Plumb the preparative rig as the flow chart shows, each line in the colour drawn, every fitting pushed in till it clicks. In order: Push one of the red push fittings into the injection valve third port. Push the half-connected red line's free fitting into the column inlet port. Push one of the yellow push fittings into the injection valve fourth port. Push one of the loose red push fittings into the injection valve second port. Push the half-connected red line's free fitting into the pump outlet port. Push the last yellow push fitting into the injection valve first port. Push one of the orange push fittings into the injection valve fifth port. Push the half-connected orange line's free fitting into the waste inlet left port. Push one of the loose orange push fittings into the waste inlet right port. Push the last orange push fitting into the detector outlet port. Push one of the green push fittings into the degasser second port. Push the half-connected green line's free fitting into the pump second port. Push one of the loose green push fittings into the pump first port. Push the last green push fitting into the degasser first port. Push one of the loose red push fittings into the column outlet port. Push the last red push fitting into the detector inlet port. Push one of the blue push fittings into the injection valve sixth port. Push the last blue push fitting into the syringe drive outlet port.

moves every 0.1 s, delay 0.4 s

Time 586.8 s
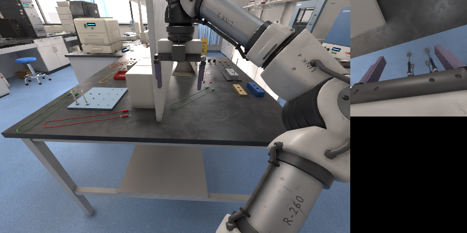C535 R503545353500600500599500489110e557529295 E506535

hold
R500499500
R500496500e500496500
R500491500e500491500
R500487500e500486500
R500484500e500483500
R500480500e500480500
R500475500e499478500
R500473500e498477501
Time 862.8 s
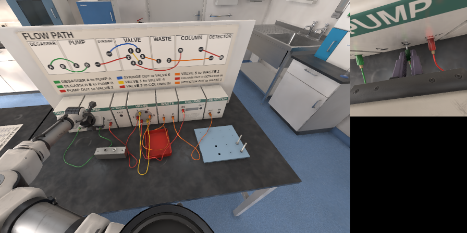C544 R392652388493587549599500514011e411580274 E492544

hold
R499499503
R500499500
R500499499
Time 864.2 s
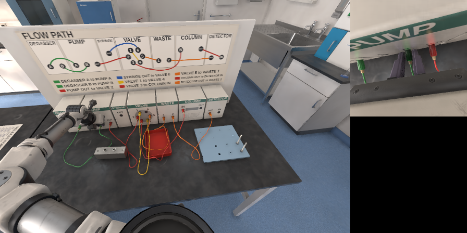C544 R391652390493587549599500514026e411580275 E492544

Re500526494
Re501533494
Re503536495
Re505534498
Re507534499
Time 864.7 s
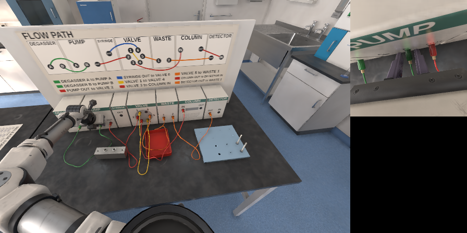C544 R391653390493587550599500514026e411586274 E492544

R500498499e508532500
R501490494e504521495
R502480487
R503471477502501501500
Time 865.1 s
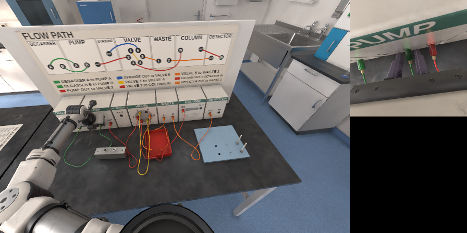C544 R391653390493587549599500514026e413599273 E492544

R507468468504502501500
R512468461506503500500
R518470458507504500500e497507447
R522471457508505500500e500507446
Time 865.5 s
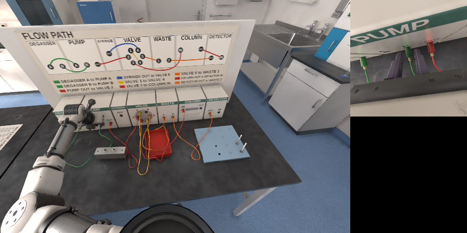C544 R392647387493586550599500514026e413604267 E492544

R525471457508505500500e503506447
R526471457508504500500
R526471457509504500500
R526471456509505500500
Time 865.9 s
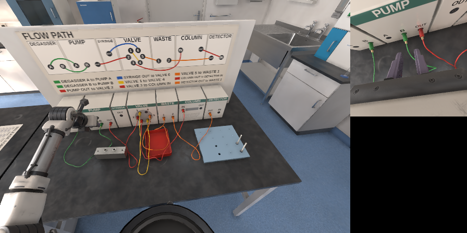C544 R397634371494582558600500510026e412606247 E492544

R526471457508505499500e515508455
R524473460507505499500
R522477465506504499500
R519481471505504499500
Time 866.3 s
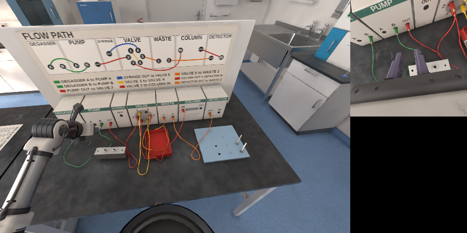C544 R408622353496574568600501505026e416611226 E492544

R515485478504503499500
R508492487
hold
hold
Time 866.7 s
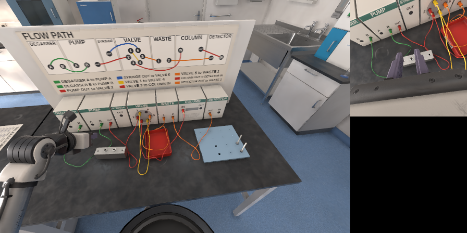C544 R417611338500567575600500499026e422614212 E492544

R500500501
hold
hold
B500499500
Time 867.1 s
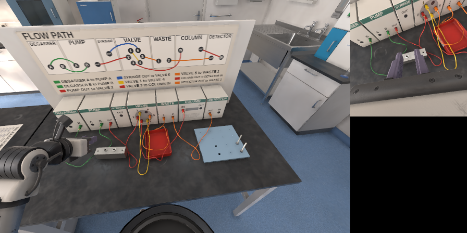C544 R420608333502565576600500497026e424615210 E492544

B500496500
B500494500
B500491500
B500489500
B500486500
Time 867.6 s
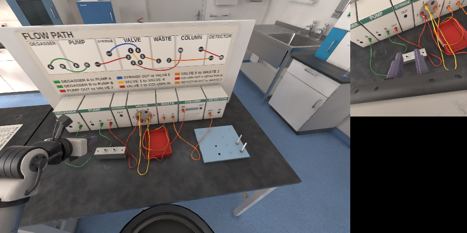C544 R420608333503565576600500497026e424615210 E492544

B500484500
B500482500
B500480500
B499477500
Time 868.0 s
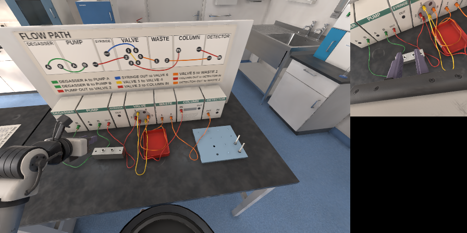C544 R420608333503565576600500497026e425615210 E492544

B499475500
B500473500
B500471500
B500469500
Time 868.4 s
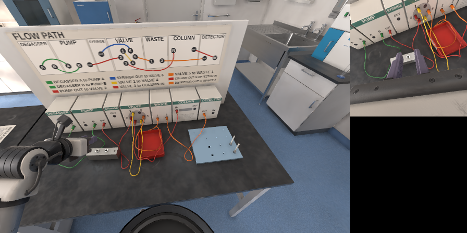C544 R420608333503565576600500497026e425615210 E492544

B500467500
B500465500
B499463500
B499462500
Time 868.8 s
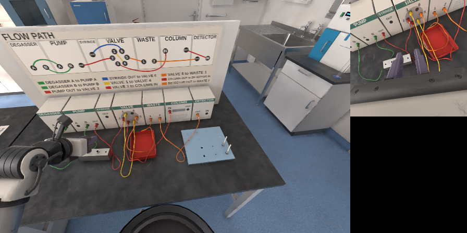C544 R420608333503565576600500497026e426615210 E492544

B500460500
B500459500
B500457500
B499456500
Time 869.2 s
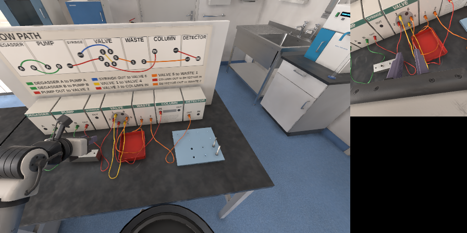C544 R420608333503565576600500497026e426615210 E492544

B499455500
B499455500
B500454500
B500453500
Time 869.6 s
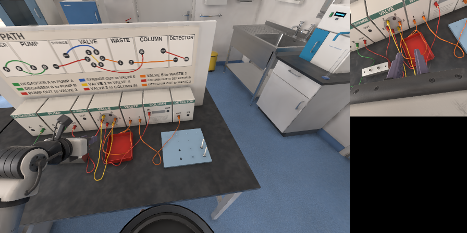C544 R420608333503565576600500497026e426615210 E492544

B500452500
B500451500
B500451501
B499451501
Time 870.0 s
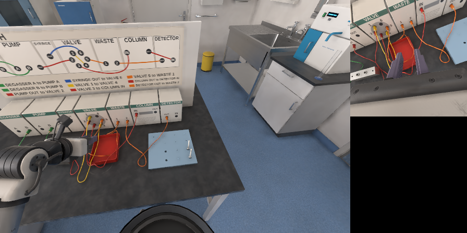C544 R420608333503565576600500497026e427615210 E492544

B499451500
R500500499501500500500 B499450500
B500451500
B500451500
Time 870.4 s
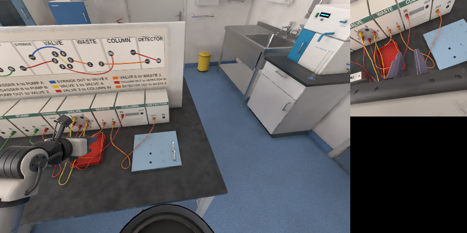C544 R420608333502565576600500497026e426615210 E492544

B500452500
B499452500
B499453500
B499453500
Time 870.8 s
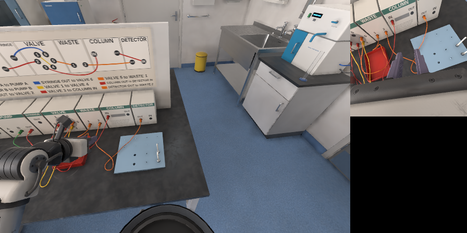C544 R420608333502564577600500497026e427615210 E492544

B500454500
B500455500
B500457500
B500458500
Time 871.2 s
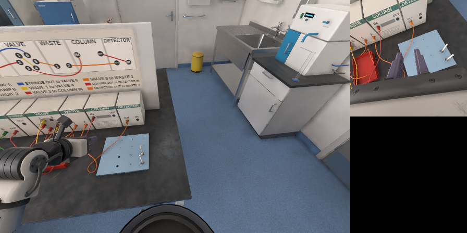C544 R420608333502564577600500497026e427615210 E492544

B500459500
B499461500
B499462500
B499464500
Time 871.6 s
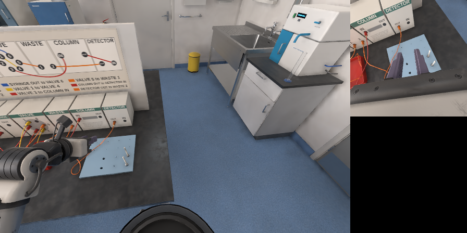C544 R420608333502564577600500497026e426615210 E492544

B500465500
B500468500
B500469500
B500471500
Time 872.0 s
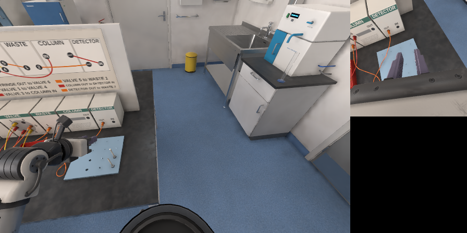C544 R420608333502564577600500497026e426615210 E492544

B500473500
B500476500
B500478500
B500480500
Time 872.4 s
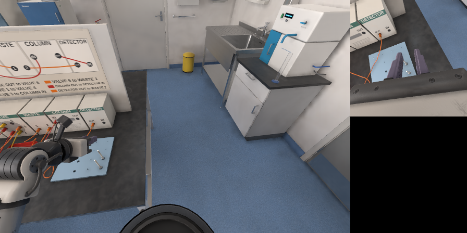C544 R420608333502564577600500497026e426615210 E492544

B499482500
B499485500
B500488500
B500490500
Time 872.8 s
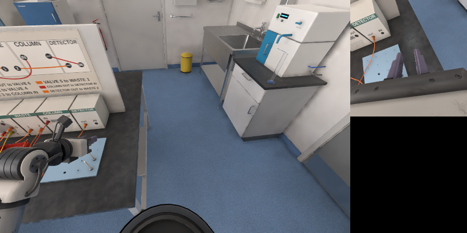C544 R420608333502564577600500497026e426615209 E492544

B500492500
B500494500
hold
B501498500
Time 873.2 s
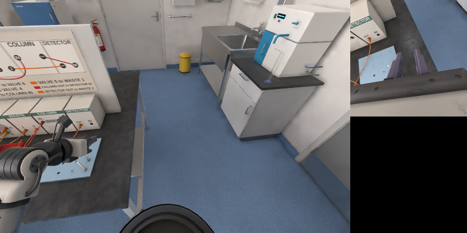C544 R420608333502564577600500497026e425615210 E492544

B505495500
B512488500
B519482500
B524476500
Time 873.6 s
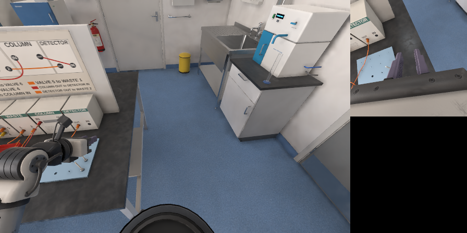C544 R420608333502564577600500497026e424615209 E492544

B529471501
B534466501
R501500501 B538462500
B541459500
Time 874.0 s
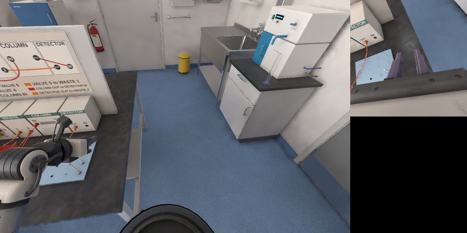C544 R420608333502564577600500497026e426615211 E492544

B543457500
B545456500
B545456500
B544457500
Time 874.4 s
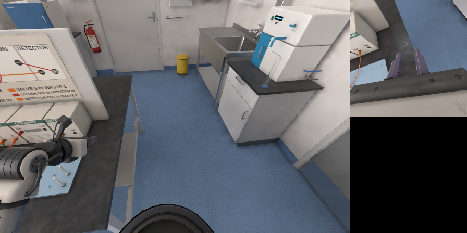C544 R420608333503564577600500497026e426615212 E492544

B542458500
B539461500
B536464500
B532468500
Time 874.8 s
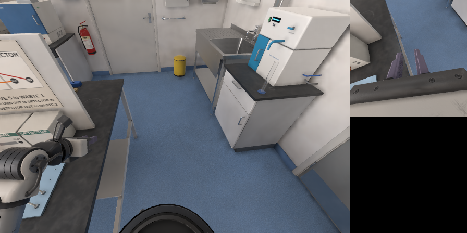C544 R420608333502564577600500497026e426615212 E492544

B528473500
B522479501
B516484500
B509490500
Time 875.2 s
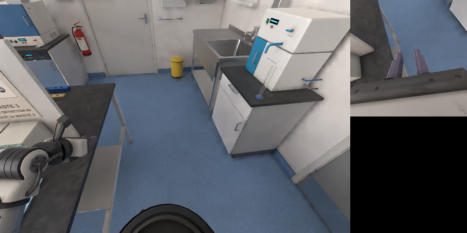C544 R420608333502564577600500497026e426615211 E492544

B504496500
B505500500
B511501500
B520500500
